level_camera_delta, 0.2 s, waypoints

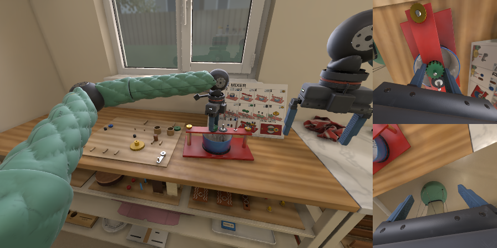R 320 200 313, 0 100 0, 93 0 -37, 110. L 125 335 598, 0 100 0, 53 0 85, 42. Base. Camera 461, 0 48 88, 100 0 0

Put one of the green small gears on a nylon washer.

R500500500 L500500500500500500514
